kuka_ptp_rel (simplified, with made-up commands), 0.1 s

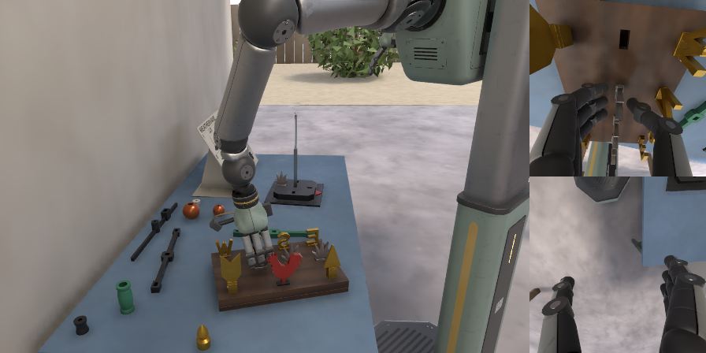R joints 133 61 -130 114 -81 17 97, 460 -370 418, 0 0 -100, 76 65 0, 126, tips 0 -75 145, 23 74 147, 0 74 147, -23 74 147. L joints 52 89 -109 100 -37 0 -113, 217 517 73, -8 -15 -99, 87 -49 0, 27, tips 0 22 145, 23 -21 146, 0 -22 147, -23 -22 146. Torso joints 871. Base. Camera -440 1050 609, 71 -60 -36, -65 -76 -2

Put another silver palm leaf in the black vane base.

L: PTP_REL {A1 -0.06, A2 -0.13, A3 -0.03, A4 -0.12, A5 0.10, A6 0.01, A7 0.03}
L: GRIP(22.3)
